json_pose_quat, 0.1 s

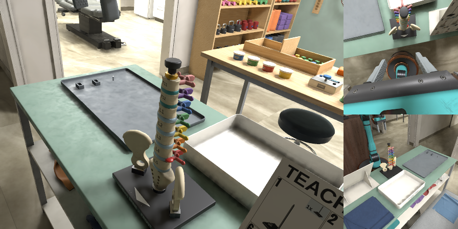R 489 -75 1204, 17 2 -99, 9 -100 0, 78. Camera 337 -446 1268, 56 65 -52, 79 -60 10
{"arm": {"position": [0.489, -0.075, 1.204], "rotation": [0.004, -0.995, -0.043, -0.086], "gripper": 0.078}}

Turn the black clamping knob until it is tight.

{"done": true}
